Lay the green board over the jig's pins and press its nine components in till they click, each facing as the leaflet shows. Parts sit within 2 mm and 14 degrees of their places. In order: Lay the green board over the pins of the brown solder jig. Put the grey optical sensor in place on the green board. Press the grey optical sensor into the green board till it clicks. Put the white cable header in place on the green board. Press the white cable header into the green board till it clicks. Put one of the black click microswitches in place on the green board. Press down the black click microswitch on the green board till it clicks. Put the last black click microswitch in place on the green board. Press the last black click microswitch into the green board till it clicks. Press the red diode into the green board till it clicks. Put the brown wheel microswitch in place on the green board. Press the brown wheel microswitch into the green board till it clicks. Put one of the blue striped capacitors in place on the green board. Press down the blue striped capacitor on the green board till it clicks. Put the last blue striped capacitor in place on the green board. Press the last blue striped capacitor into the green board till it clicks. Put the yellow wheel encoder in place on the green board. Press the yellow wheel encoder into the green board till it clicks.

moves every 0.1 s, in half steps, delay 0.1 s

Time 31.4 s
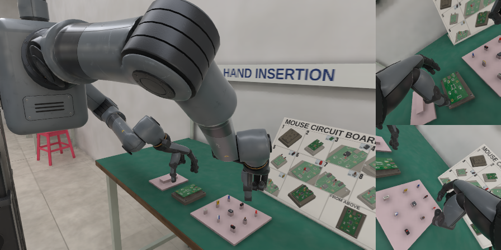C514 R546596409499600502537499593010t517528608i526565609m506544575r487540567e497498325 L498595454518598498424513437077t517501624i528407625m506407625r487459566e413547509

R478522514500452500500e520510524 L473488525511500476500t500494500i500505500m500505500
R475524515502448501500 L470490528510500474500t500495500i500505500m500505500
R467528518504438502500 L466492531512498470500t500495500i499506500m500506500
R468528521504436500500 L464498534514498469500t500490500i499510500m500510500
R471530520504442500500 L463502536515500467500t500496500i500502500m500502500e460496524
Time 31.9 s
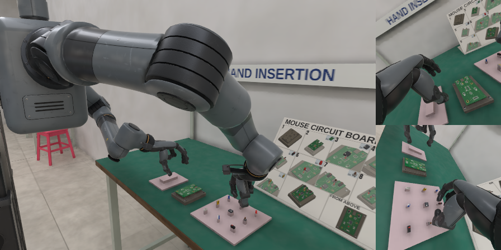C514 R539604414498600504485496599010t517528608i526565609m506544575r487540567e502506332 L490592463543590509431539439056t517489624i527418625m506417625r487459566e402546516

R478532514502456501500 L462506535513500466500t500501500i500501500m500501500e464494521
R486532507500474500500 L464506534513498466500t500498500i500504500m500505500e467496514
R494530504501486498500 L464508534515498467500t500491500i499511500m500511500e472498509
R497530501 L465510532515500467500t500489500i499512500m500512500
R500522500 L469514530512500468500t500489500i499506500m500506500
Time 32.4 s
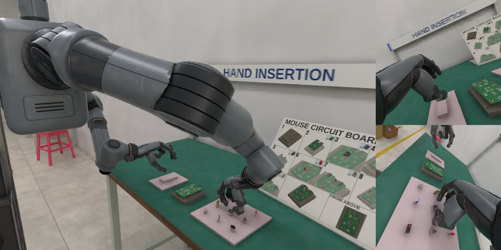C514 R536612416498600505462495592010t517528608i526565609m506544575r487540567e503515337 L481593472568570520448566446037t517481624i526428625m506428625r487459566e393545520

R503512499 L473516529512498470500t500497500i500504500m500505500
R503506499 L479516521513498473500t500497500
L483518512510500478500t500497499i500504499m500503499
L491516505507500485500t500499500i500501500m500501500
L497514503504500491500t500499500m500499500
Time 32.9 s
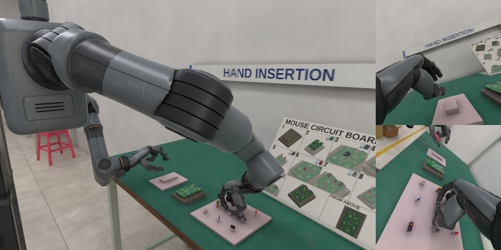C514 R536614416498600505462495592010t517528608i526565609m506544575r487540567e503517338 L477597477582551526465581453025t517475623i525433624m506433624r487459566e390548517

L499510502m500499500
Lt500499500
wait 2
R499500502
R498502504
hold
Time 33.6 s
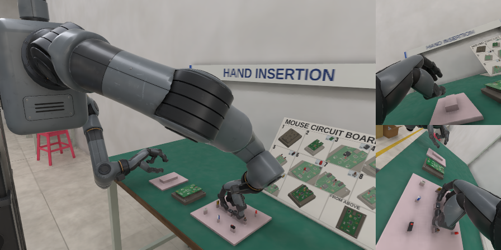C514 R536614417498600505462495592010t517528608i526565609m506544575r487540567e503517338 L476598478583549526466582453026t517474624i525432625m506432624r487459566e390549516

hold
R500500500
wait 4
Rt500505500i499495500
hold
Ri499495500
Rt500499500i499495500
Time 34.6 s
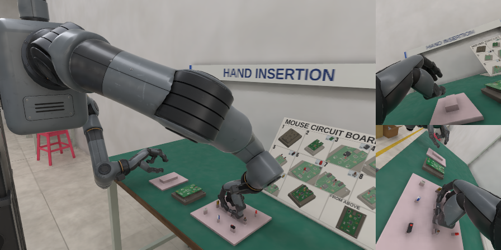C514 R536614417498600505462495592004t517531608i525560609m506544575r487540567e503517338 L476598478583549526466582453026t517474624i525432625m506432624r487459566e390549516

Rt500496500i499495500
Ri499495500
Rt501501499i500499499
Rt501503499i500499498m500500498r500500498
Rt501504499m500500497r500500497
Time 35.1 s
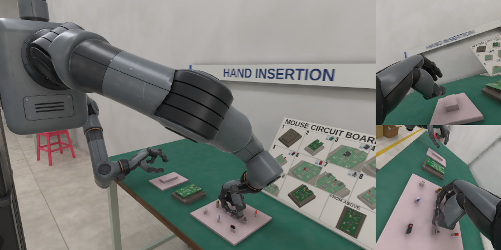C514 R536614417498600505462495592004t517530607i525557609m506544575r487540566e503517338 L476598478583549526466582453026t517474624i525432625m506432624r487459566e390549516

Rt500502500i500498499m500500497r500500497
R500496500m500500497r500500498
R500490500r500501498
R500482500
R498476499t500502499i500497499e503480495
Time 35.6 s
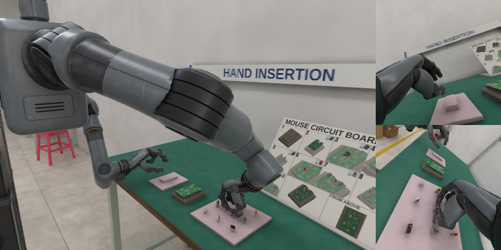C514 R536612417498600504462495593003t517531607i525556609m506544570r487541562e503516337 L476598478583549526466582453026t517474624i525432625m506432624r487459566e390549516

R497480501
hold
R498500499499500502500 L500500500
hold
hold
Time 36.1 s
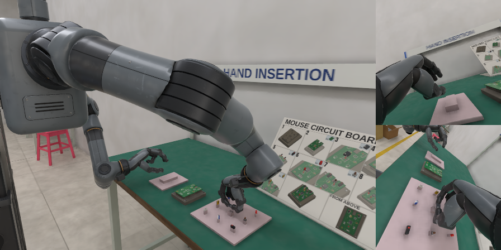C514 R536610417497600504462495593002t517531607i525556609m506544570r487541562e503514337 L477598478583549526466582453026t517474624i525432625m506432624r487459566e391549516

hold
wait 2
R498498504500504500500
R495496506500510500500t501502500i500499500
R488496512498520499500
R479498517498530499500r500500501
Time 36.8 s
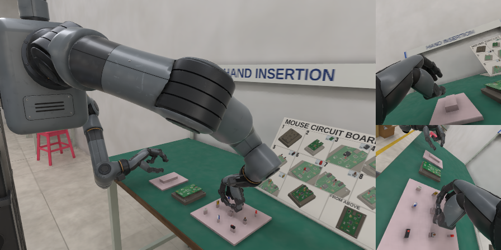C514 R534609418498600504470496595002t517531608i525556609m506544570r487541562e503512335 L477598478583549526466582453026t517474624i525432625m506432624r487459566e391549516

R475498521498536499500
R473498525498540499500m500500501
R476496524499540497500
R476496524500536500500
R473498525502532501500
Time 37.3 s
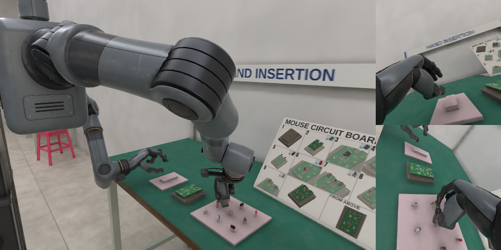C514 R529609424499600502501498600002t517531608i525556609m506544571r487541563e503507333 L477598478583549526466582453026t517474624i525432625m506432624r487459566e391549516

R474500523500532500500
R474500523500536500500
R468500531499550497500
R457500540499564497500
R455500541500568496500
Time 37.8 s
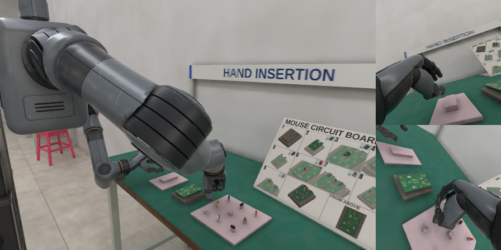C514 R519609433500600502544499590002t517531608i525556609m506544571r487541563e490529328 L477598478583549526466582453026t517474624i525432625m506432624r487459566e391549516

R455502541500568496500
R455504541499566497500
R457506540499564497500
R461508532499554497500
R466508526499542497500
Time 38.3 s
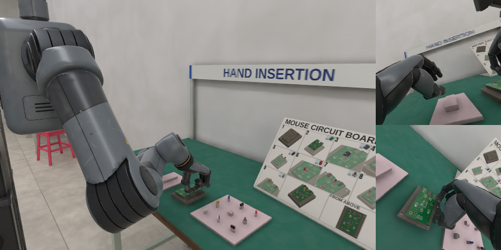C514 R507609443503600501587497550002t517531608i525556609m506544571r487541563e473555340 L477598478583549526466582453026t517474624i525432625m506432624r487459566e391549516

R474508519498530499500
R483508514500522500500
R492508507500512500500
R497508503
hold
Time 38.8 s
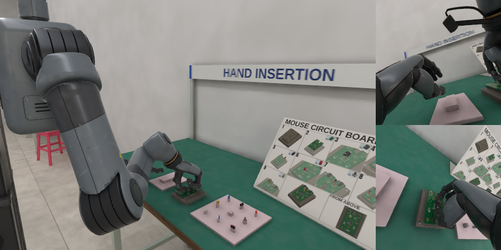C514 R503611446503600501594497534002t517531608i525556609m506544571r487541563e467561347 L477598478583549526466582453026t517474624i525432625m506432624r487459566e391549516

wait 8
R502498501
hold
hold
R499500502
hold
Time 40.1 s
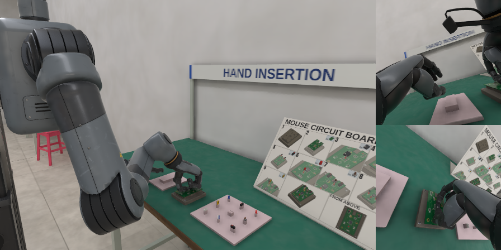C514 R504611446503600500594497534002t517531608i525556609m506544571r487541563e467561347 L477598478583549526466582453026t517474624i525432625m506432624r487459566e391549516

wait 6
R502500501
hold
hold
R501502498
hold
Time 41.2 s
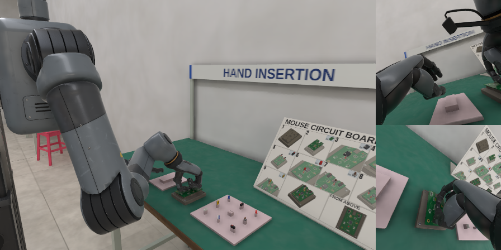C514 R504611447503600501594497534002t517531608i525556609m506544571r487541563e468561348 L477598478583549526466582453026t517474624i525432625m506432624r487459566e391549516

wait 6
R497500501
hold
hold
R498500499
Re507498499
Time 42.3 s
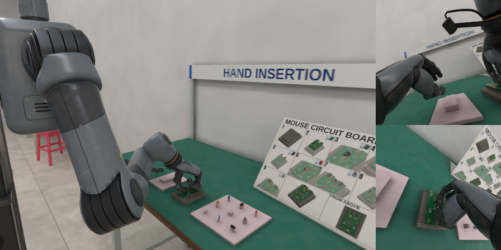C514 R504612447503600500594497534002t517531608i525556609m506544571r487541563e467561348 L476598478583549526466582453026t517474624i525432625m506432624r487459566e391549516

hold
hold
hold
R502498501
R503496499
R501498498
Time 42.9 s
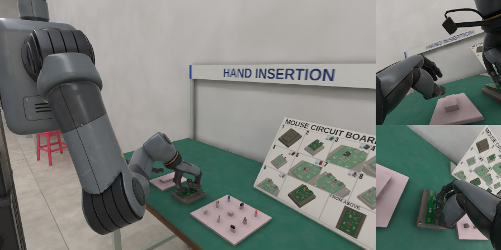C514 R504611446503600500594497534002t517531608i525556609m506544571r487541563e468561347 L476598478583549526466582453026t517474624i525432625m506432624r487459566e391549516

R498502499
hold
hold
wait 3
Rt500501500i500499500
Rt501500500i500499500
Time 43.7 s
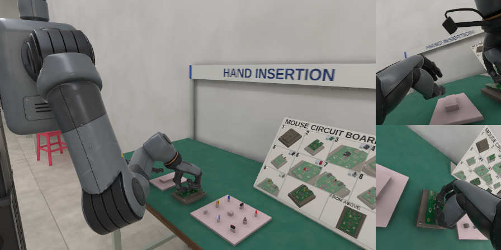C514 R503612446503600500594497534002t517531608i525556609m506544571r487541563e468561347 L477598478583549526466582453026t517474624i525432625m506432624r487459566e391549516

Rt500499500i500501500
Rt500498500i500502500
Rt500497500i500503500
Rt500497500i500503500
Rt500499500i501505500m500500501r500500501
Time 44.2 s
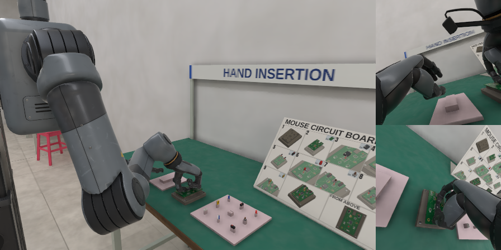C514 R503612446503600500594497534006t517528608i525559610m506544571r487541563e468561347 L477598478583549526466582453026t517474624i525432625m506432624r487459566e391549516

Rt500501500i500504499m500500502r500499502
Rm500500503r500499503
Rt500501500
hold
Rm500500501
hold
R500498500
R500494500
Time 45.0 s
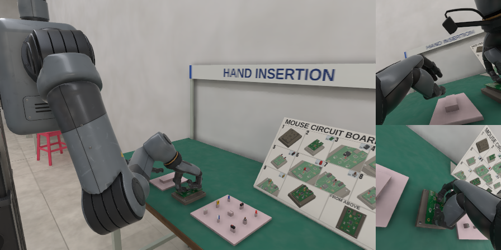C514 R503611446503600500594497534008t517529608i525563609m506544575r487540566e468561347 L477598478583549526466582453026t517474624i525432625m506432624r487459566e391549516

R498490499
R496490498
R496494498
hold
hold
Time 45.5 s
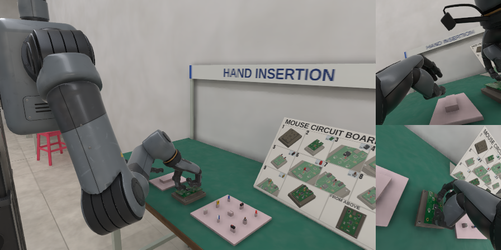C514 R503610446503600500594497534008t517529608i525563609m506544575r487540566e468561347 L476598478583549526466582453026t517474624i525432625m506432624r487459566e391549516

Rt500502500i500497500
Rt500505500i500495500
hold
Ri500495500
Rt500502500i500495500
Rt500503500i500495500
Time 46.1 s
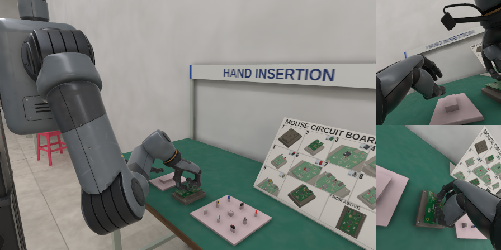C514 R503610446503600500594497534000t518534608i525557609m506544575r487540566e468561347 L476598478583549526466582453026t517474624i525432625m506432624r487459566e391549516

Rt500503500i500495500
Rt500504500i500496500
Rt500504500
R500502500t500504500
R500506500t500501499i500499499
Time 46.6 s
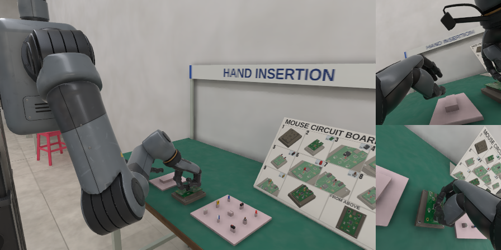C514 R503610446503600500594497534000t517538608i524551609m506544575r487540566e468561347 L476598478583549526466582453026t517474624i525432625m506432624r487459566e391549516

R500508500t500503498i500496498m500500498r500500499
R500508500m500500497r500500497
Rm500500497
Rm500500497r500500497
Rm500500497r500500497
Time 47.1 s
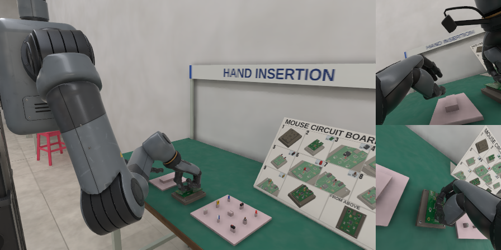C514 R503611446503600501594497534000t516540607i524549608m506544572r487540564e468561347 L476598478583549526466582453026t517474624i525432625m506432624r487459566e391549516

Rm500500497r500501498
hold
R501496498t501499500i500502500m500500501r500500501
R504490495500496500500t501495501i501508501m500500504r500499504
R508484488500482500500t501492501i501511500m500500506r500499505
